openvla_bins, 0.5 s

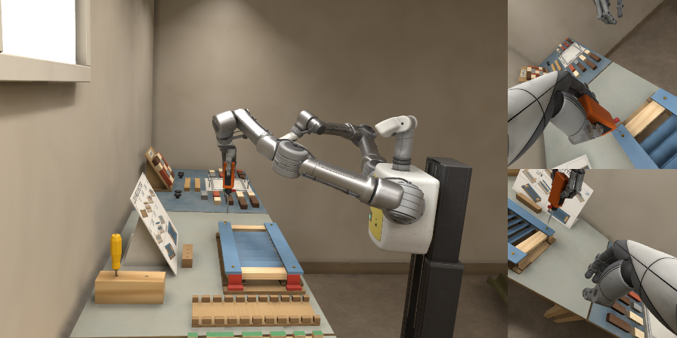R 130 -29 2031, -6 98 18, -99 -4 -14, 18, tips 16 34 134, 26 68 135, 7 68 135, -11 43 71. L -98 13 1777, -4 99 14, -7 14 -99, 36, tips 14 -24 134, 26 -75 135, 7 -76 135, -11 -73 132. Base. Camera 1475, 6 -98 -18

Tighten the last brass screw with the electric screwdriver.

128 128 128 128 128 128 45 128 128 128 128 128 128 128 128 128 128 128 128 122 132 128 128 126 127 51 128 128 128 128 128 128 128 128 128 128 128 128 128 128 128
